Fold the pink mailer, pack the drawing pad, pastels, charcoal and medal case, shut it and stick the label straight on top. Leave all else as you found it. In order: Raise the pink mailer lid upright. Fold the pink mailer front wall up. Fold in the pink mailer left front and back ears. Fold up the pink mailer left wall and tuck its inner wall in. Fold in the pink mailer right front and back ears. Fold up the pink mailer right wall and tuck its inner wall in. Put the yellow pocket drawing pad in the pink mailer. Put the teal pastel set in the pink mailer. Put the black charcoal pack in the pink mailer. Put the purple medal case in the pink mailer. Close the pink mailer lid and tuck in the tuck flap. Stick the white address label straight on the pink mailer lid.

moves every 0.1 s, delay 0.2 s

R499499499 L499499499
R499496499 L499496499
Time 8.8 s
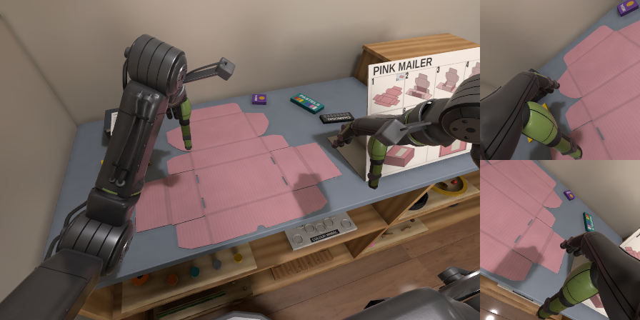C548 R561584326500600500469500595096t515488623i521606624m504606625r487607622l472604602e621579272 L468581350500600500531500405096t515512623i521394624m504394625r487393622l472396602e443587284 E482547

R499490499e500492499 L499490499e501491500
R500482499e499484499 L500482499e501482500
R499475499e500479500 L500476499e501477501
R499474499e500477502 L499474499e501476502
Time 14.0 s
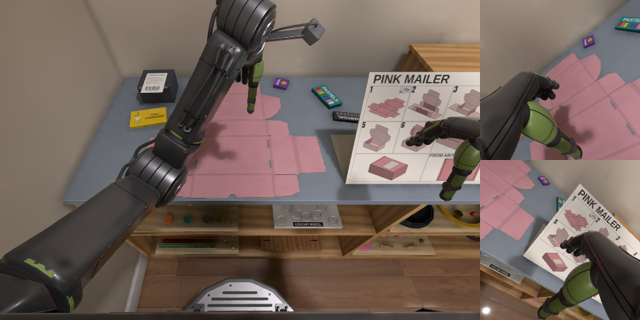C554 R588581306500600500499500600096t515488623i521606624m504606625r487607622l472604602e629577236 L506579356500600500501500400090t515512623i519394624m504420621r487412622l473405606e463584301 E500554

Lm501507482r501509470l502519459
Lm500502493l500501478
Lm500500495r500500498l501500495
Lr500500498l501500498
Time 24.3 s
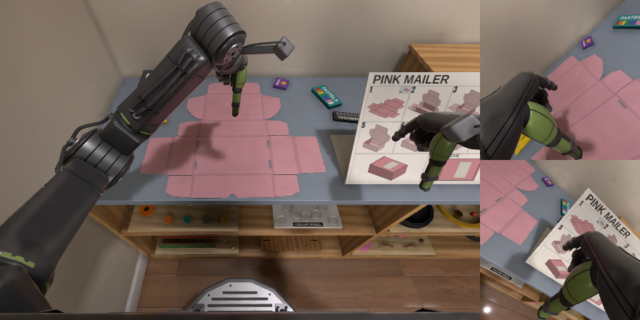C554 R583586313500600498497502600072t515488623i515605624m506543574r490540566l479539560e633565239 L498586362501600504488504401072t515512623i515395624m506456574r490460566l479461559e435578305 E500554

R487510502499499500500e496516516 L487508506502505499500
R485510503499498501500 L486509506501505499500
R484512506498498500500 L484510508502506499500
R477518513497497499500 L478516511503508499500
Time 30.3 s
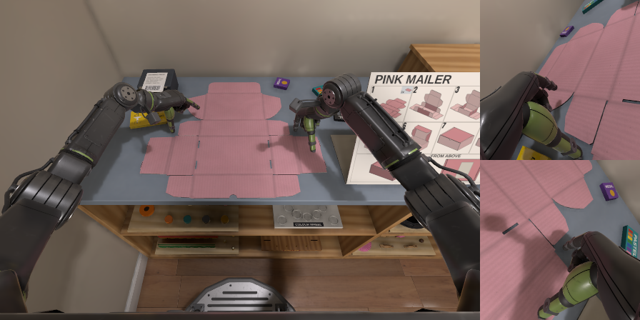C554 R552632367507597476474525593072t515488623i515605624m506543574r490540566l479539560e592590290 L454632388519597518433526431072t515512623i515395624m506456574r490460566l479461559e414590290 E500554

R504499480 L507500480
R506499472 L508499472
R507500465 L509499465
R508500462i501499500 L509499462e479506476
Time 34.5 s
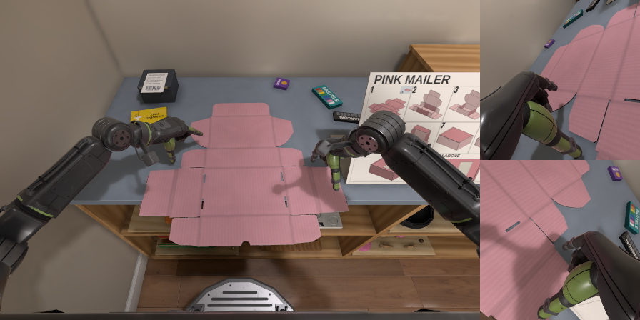C554 R560629334506597478471523593072t515488623i516605624m506543574r490540566l479539560e614591266 L460628357519596520433528432069t515511624i515397625m506456574r490460566l479461559e395596268 E500554

R488493497509487506500 L480484520511503489500t500491500i500503499r500500501l500500501
R489493496509486506500 L480486520512503489500t500494501i500501500m500500499r500499500l501500500
R490493496509486506500 L483489521512504490500t501482501i501515502m500500497r500500497l500500497
R490493496509487506500 L495499527512504490500t500498498i500504496m500500501r500501500l500501500
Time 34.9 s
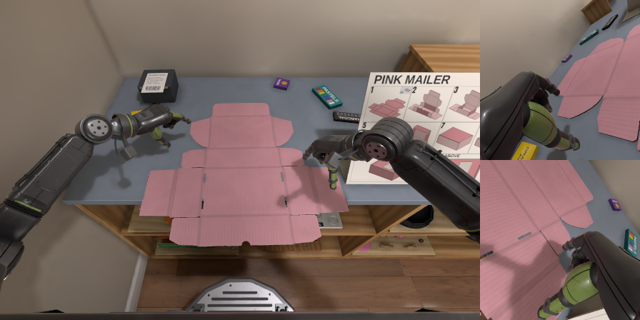C554 R555626334501600492452508588072t515488623i516605624m506543574r490540566l479539560e617590262 L452622366535588534435548441052t515500625i515407626m506457574r490460566l479461560e394595267 E500554

R491493496509487506500 L507509532513505489500t500498493i500502493m500500502r500500501l500500501
R493494496508488505500 L512513531512505489500t499498486i499500487r500500502
R493495495507489505500 L511511528511504491500t500498492i500501492
R493494494506490505500 L509509522509503493500t500497492i500503492
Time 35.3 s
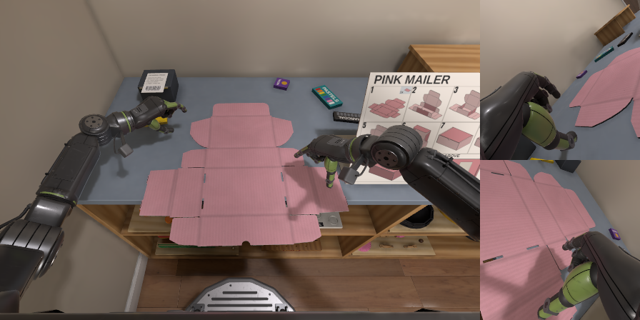C554 R550624333493600505435492576072t515488623i516605624m506543574r490540566l479539560e620588258 L452622379552573545442568456041t515492621i515415622m506457574r490460566l479461559e406602274 E500554

R493494494507488505500 L505505511505501496500t500496497i500504498m500500499
R492494494509486506500 L501501502t500499497i500501498m500499500
R492494493509487506500 Lt500497498i500502500m500500499
R493494493508487506500 L499499498500500501500t500494498i501506499m500500498r500500498l500500498
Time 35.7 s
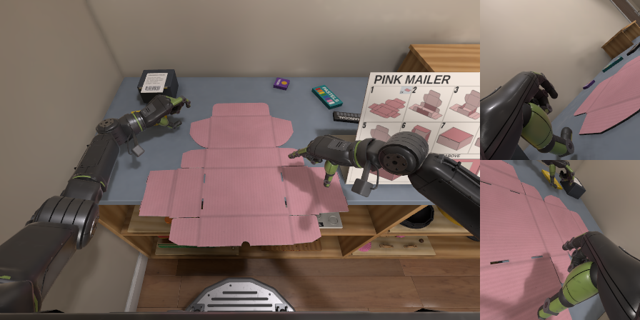C554 R547622331484598514424479561072t515488623i516605624m506543574r490540566l479539560e622586254 L455625387560562550447578466033t515487612i515420613m506457574r490460566l479461560e420600285 E500554

R494495493508486506500 Lt500491498i501509498m500500497r500500497l501500497
R494495493509486505500 Lt500503500i500497499m500500499r500500499l501500500
R495495493509487505500 Lt500506500i499494499m500500502r500500502l500500502
R492496488509486506500 Lm500500503r500500502l500500502
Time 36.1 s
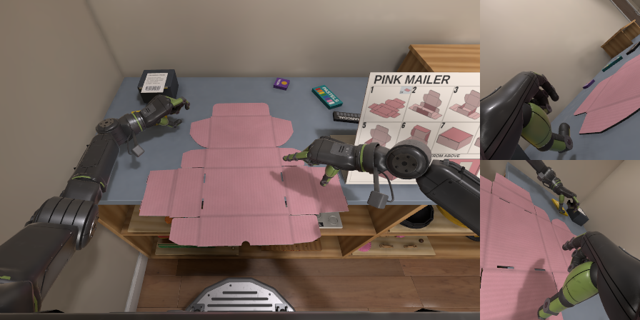C554 R543619329472593521416465541072t515488623i516605624m506543574r490540566l479539560e624584251 L455625387559563550447577466024t515480610i516426611m506456572r490460564l479461557e419600285 E500554

R484500476508486505500
R478504464507487503500
R475505459507487503500
R475505459507486503500
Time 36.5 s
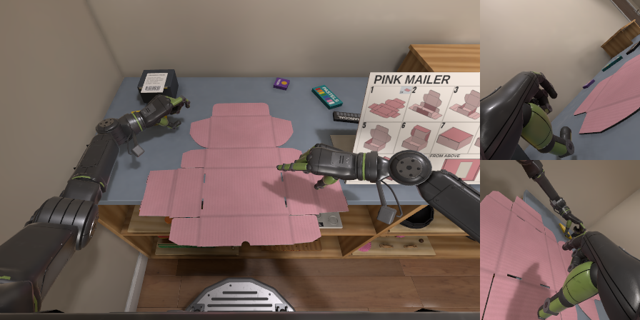C554 R538619321460588526413455518072t515488623i516605624m506543574r490540566l479539560e623587247 L455625387559563550447577466034t515487610i515419611m506456574r490460566l479461560e419600285 E500554

R476506461507486503500
R477506460506487503500 L500499500
R477505459506487503500
R480504464506488503500
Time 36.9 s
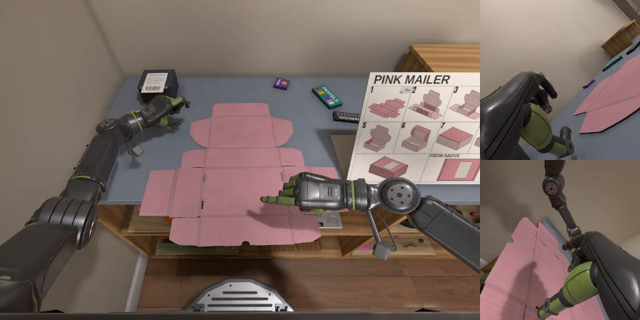C554 R527621303450583526414450495072t515488623i516605624m506543574r490540566l479539560e623590241 L455625387559563550447577466034t515487610i515419611m506456574r490460566l479461560e419600285 E500554

R489502480503493502500
hold
hold
R499507500 L505508502
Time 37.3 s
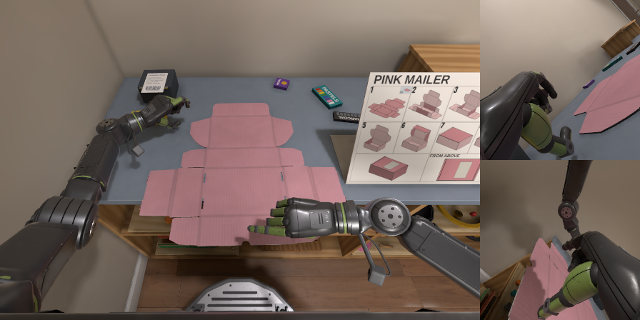C554 R520623292444579524417448480072t515488623i516605624m506543574r490540566l479539560e621593236 L455625387559563550447577466034t515487610i515419611m506456574r490460566l479461560e420600285 E500554

R497515499e496505500 L510515504
R498515500e496506500 L508510503
R499512501
R500511500
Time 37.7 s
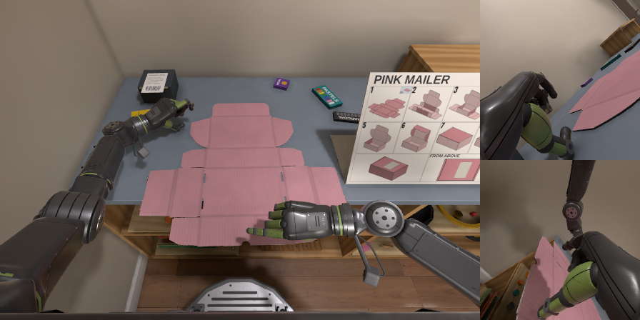C554 R519627291444579524417448480072t515488623i516605624m506543574r490540566l479539560e620594236 L458630388559563550447577466034t515487610i515419611m506456574r490460566l479461560e423599288 E500554

R500511500
R500507500
L502499499
L510500501
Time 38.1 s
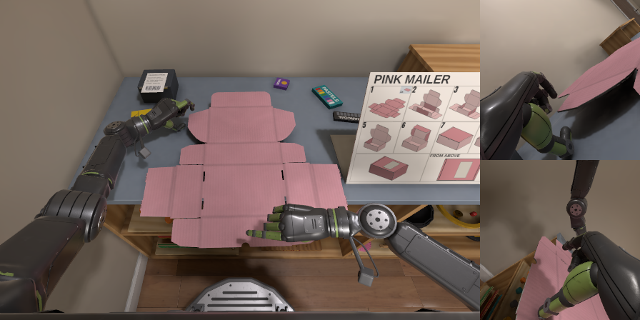C554 R519632292444580524417448480072t515488623i516605624m506543574r490540566l479539560e618597236 L458630389559563550447577466034t515487610i515419611m506456574r490460566l479461560e423599288 E500554

L519501504
L522500505t500500499
R500498500 L520500503
R500489499t501499500 L511500501
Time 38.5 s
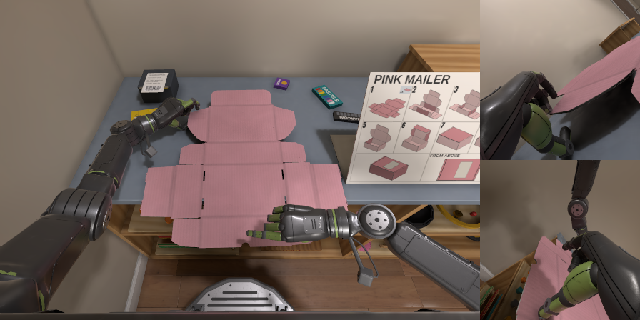C554 R519632292444580524417448480071t514488623i516605624m506543574r490540566l479539560e618597236 L463630390559563550446577466034t515487610i515419611m506456574r490460566l479461560e425599289 E500554

R500481499501500499500
R502482503505502495500 L500500499
R504486509508504491500
R505488512510505489500 Lt501501501
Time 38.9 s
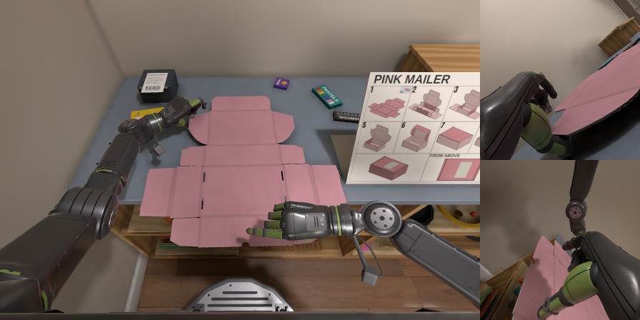C554 R520627292446580525416450480072t515487623i516605624m506543574r490540566l479539560e619595236 L467630391559563550446577466033t514486609i515419611m506456574r490460566l479461560e428599290 E500554

R505490513511505489500 Lt502501501
R505497514511506490500
R505505517512507490500
R504509518512507490500
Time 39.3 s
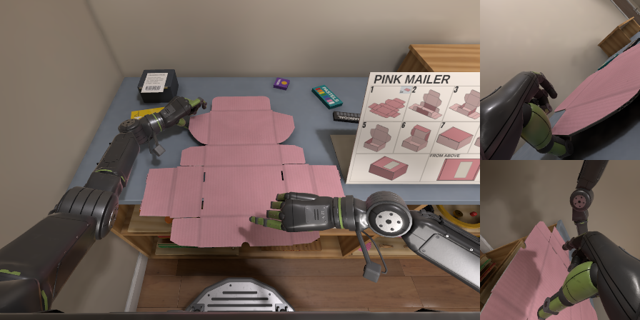C554 R523623299462582542408467480072t515487623i516605624m506543574r490540566l479539560e622590240 L467630391559564550446577466034t515487610i515419611m506456574r490460566l479461560e428599290 E500554

R504509518512507490500
R505509519513508490500
R506509520513508490500
R506509520512508491500
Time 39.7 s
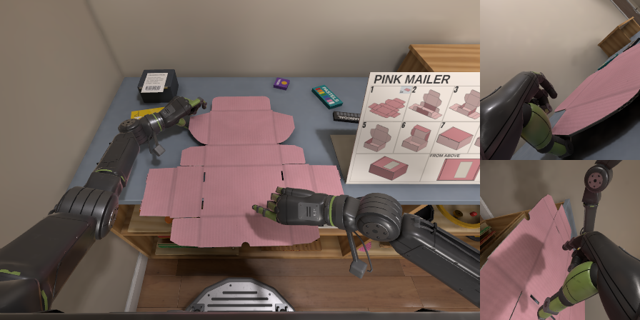C554 R525627308479578560402485486072t515487623i516605624m506543574r490540566l479539560e619595240 L467630391559564550446577466034t515487610i515419611m506456574r490460566l479461560e428599290 E500554

R506509519512507491500 Lt502500499
R504509513512505494500
R501509506511502498500
R500509503510500500500 Lt502501500
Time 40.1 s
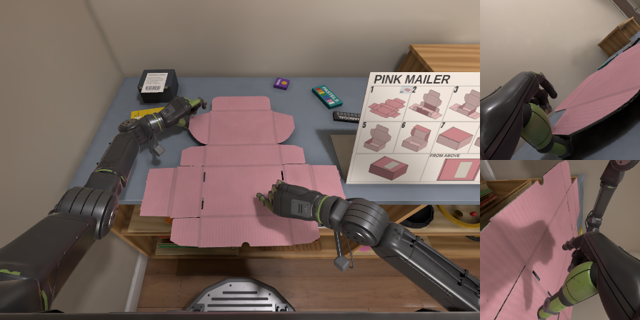C554 R529631317496567574400499496072t515487623i516605624m506543574r490540566l479539560e612603237 L467630391559564550446577466034t515486609i515419611m506456574r490460566l479461560e428599290 E500554

R500510503510500500500
R499513502506500500500
R499515500
R500510499t500501500
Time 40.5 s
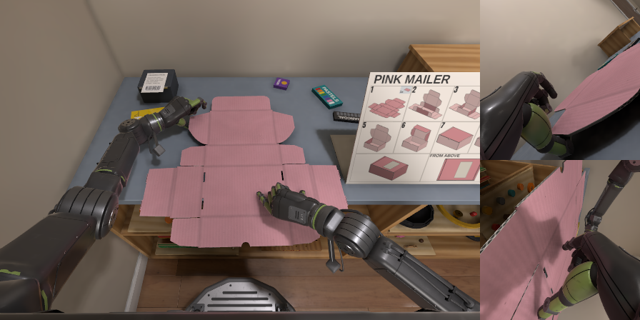C554 R529635319497555583400500497072t515487623i516605624m506543574r490540566l479539560e609606231 L467630391559563550446577466033t515486609i515419611m506456574r490460566l479461560e428599290 E500554

Rt503502501
R501506500 Lt503502500
Rt506502501i505501500
Rt507503501
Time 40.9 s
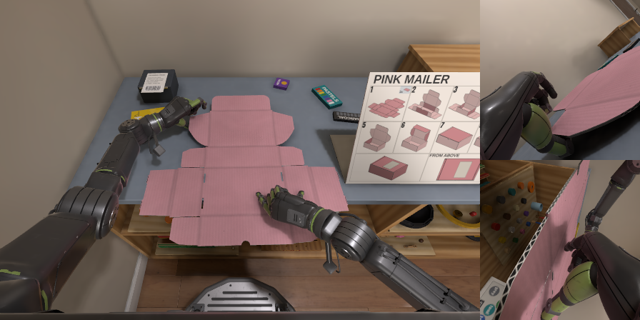C554 R528637320497554584400500497073t511486622i512605623m506543574r490540566l479539560e608607230 L467630391559563550446577466034t515486609i515419611m506456574r490460566l479461560e428599290 E500554

Rt508503502i506501501 Lt503501500
R500508500t509503502
R500510500i507500501 L500498499501500499500t503501500
Rt510504502 L499485498503502496500
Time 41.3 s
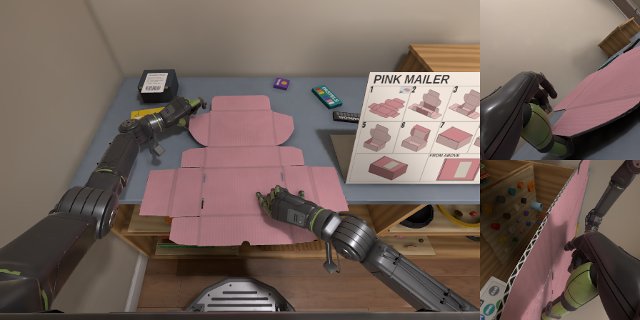C554 R529637320497553584400500497073t511486622i512606623m506543574r490540566l479539560e608607230 L467630391559563550446577466034t516487609i515419611m506456574r490460566l479461560e428599290 E500554

R501510500t511505502i508501500 L498470498505505492500
Rt512505502i509501500 L497464495506506491500t501500500
Rt513506502 L497464491506507490500
Rt514507503i510502500 L498463485504510490500t500499500e490499497
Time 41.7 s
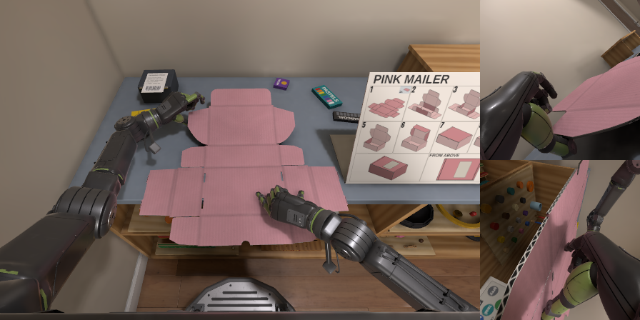C554 R528637320497553585400499497073t511486622i512605624m506543574r490540566l479539560e608607230 L467621390566556550451583473036t519489609i515419611m506456574r490460566l479461560e428599291 E500554

Rt515507503 L498462482502511491500t498499502i500499501e487499496
Rt516508503 L497468482499510492500i500499502
Rt517508503i511503500 L498475483496509493500t497500504i500498503
Rt517509503i511503500 L498478484495509493500
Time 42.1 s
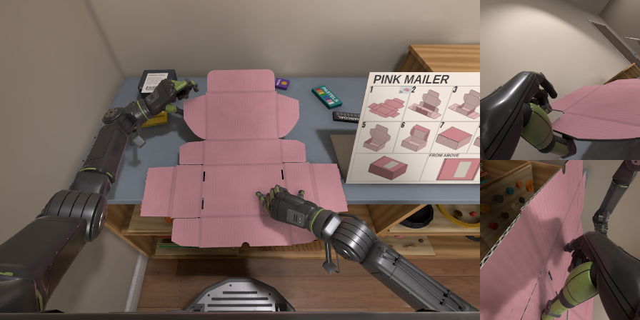C554 R528637320496552585400499497073t511485622i513604624m506543574r490540566l479539560e608607230 L467605383579543543460590484037t518489611i515419611m506456574r490460566l479461560e424599289 E500554

Rt518509503i511503500 L498479485495508493500t498501506i500496507
Rt518509503i511502500 L497479485494508493500t498502507
Rt519509503i512502500 L496480484493507493500t499500506i500497506
Rt519510503 L496480484493507493500t503498506i500498506
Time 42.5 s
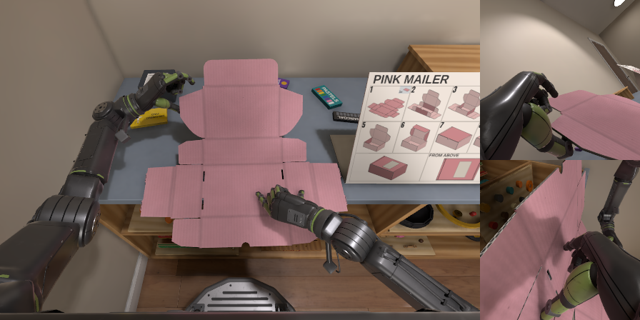C554 R528636320497552585400499497073t512486622i514606624m506543574r490540566l479539560e609607230 L466595375588537529467593482043t513493617i515414618m506456574r490460566l479461560e420600287 E500554

Rt520510503 L496481485492507494500t505498504i500495505
L499483486492507493500t507503503i500492503
Rt520510503 L502487487492507493500t506501501i501496501
Ri511500501 L503488486491507493500t505508501i500492500
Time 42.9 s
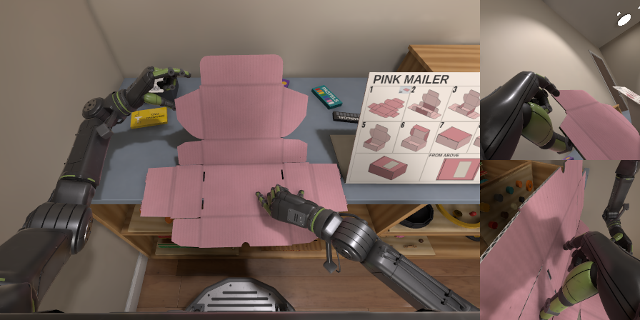C554 R529636320497552585400499496073t513487622i515606623m506543574r490540566l479539560e609607230 L465586366594531516474593475049t513497624i515409625m506456574r490460566l479461560e417601284 E500554

R500514499 L505488484492507494500t504505500i500496500e495505491
L515489476497509496500t502511498i500492498e497507489
L525492468502510498500t502508497e502510488
Rt518510502i510500500 L526496470505509502500i500494498
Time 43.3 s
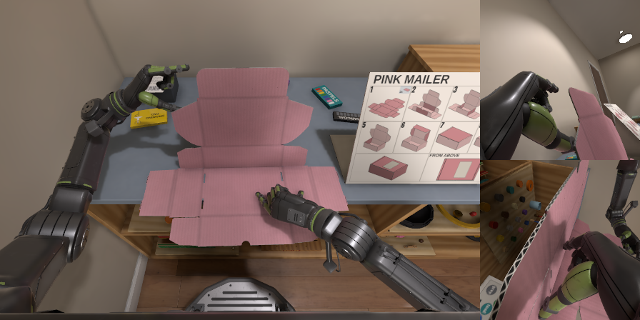C554 R529636320497552585400499497073t515487623i516606624m506543574r490540566l479539560e609607230 L467580358597523502479592467062t516506624i515401626m506456574r490460566l479461560e416603281 E500554

Ri509500500 L522501477507507505500t502503499
L520504481508505506500t504500500
L519505482508505507500t503498501
Rt518511502 L516510483507504510500t501496501
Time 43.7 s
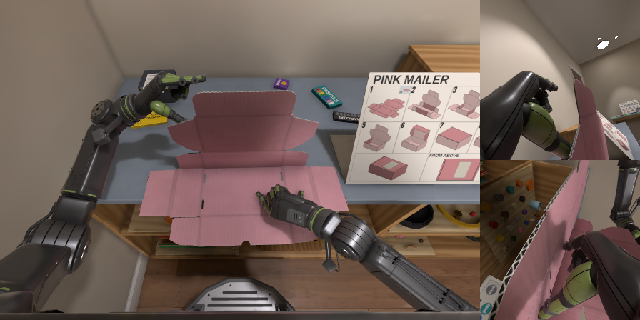C554 R528637321497552585400500497073t515487623i516605624m506543574r490540566l479539560e608607230 L478579345596527492472593479072t516513622i515396624m506456574r490460566l479461560e416606277 E500554

Ri508501500 L513516484508502511500t501496502
Rt518512502 L511519484508501512500t501496501
L510520485508501513500t502497501
Rt520512502 L509522489507500512500
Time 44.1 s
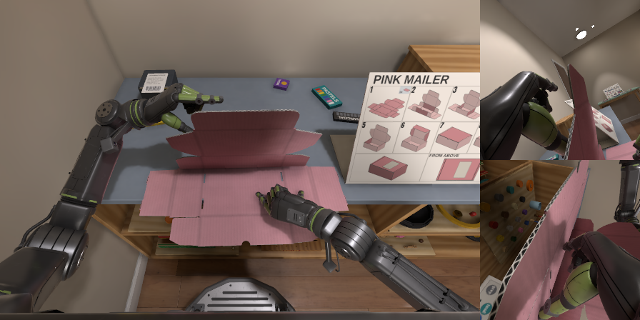C554 R528637321497552585400500496073t515486622i516605624m506543574r490540566l479539560e608607230 L484585337590543492457590492067t517508624i515396624m506456574r490460566l479461560e415607275 E500554

Rt519513503 L509525493506499511500e491500493
L508526495505498511500t501501500
Rt518513503i507501500 L508526495505497511500t501502499
Rt517513503 L508523496505497511500t501503499
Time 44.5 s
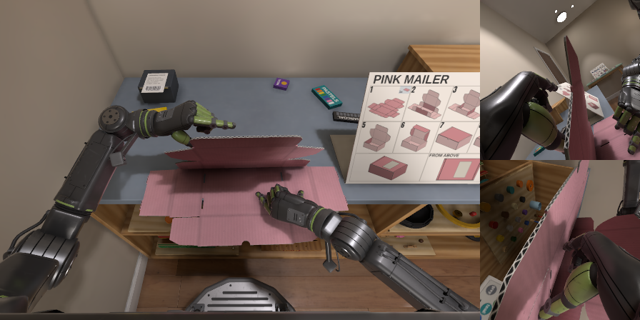C554 R528636321497552585400500496073t515487623i516605624m506543574r490540566l479539560e608607231 L488595333581559498441581501063t517505624i515396624m506456574r490460566l479461560e411607272 E500554

L508520496504497511500t502504499
Rt516513503 L507519497503497510500
L507519498503497510500
Rt516513503 L509519497504497512500
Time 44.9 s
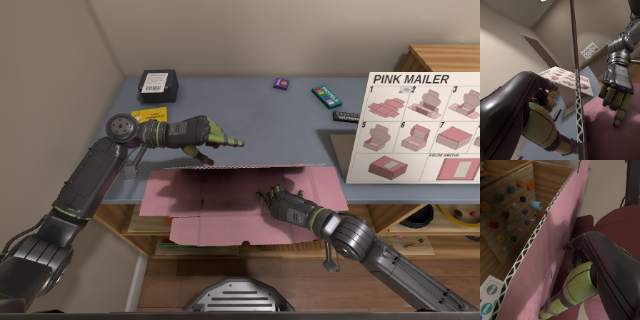C554 R528637321497552585400500497072t514487623i515606624m506543574r490540566l479539560e608607230 L491605331569572506428569503065t516506624i515396624m506456574r490460566l479461560e409607269 E500554

L510517495505496513500t502502499
L507510497503497509500
Rt515513503i507500501
L500501501t503499500
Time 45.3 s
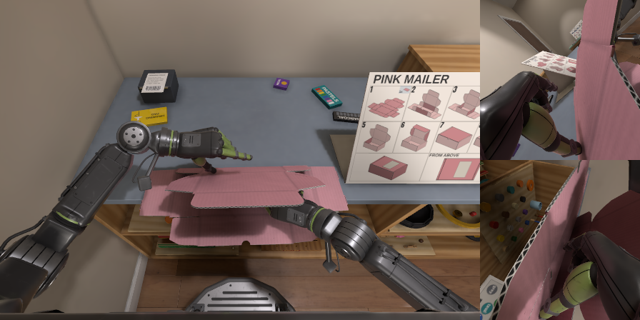C554 R529637321497552585400500497072t514488623i515606624m506543574r490540566l479539560e608607230 L494613329555582514417555503067t516508623i515396624m506456574r490460566l479461560e407607268 E500554

Rt515513503
Rt515513503i508498501
hold
Rt515513503 L500501501
Rt514513503i508497502
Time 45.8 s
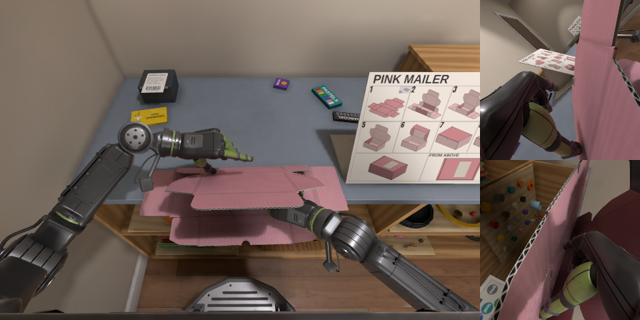C554 R529637321497552585400500497072t514488623i515607623m506543574r490540566l479539560e608607230 L494613329554583515416554503066t516508623i515396624m506456574r490460566l479461560e407606269 E500554

hold
Ri508496502
Rt514512503
Rt513512503
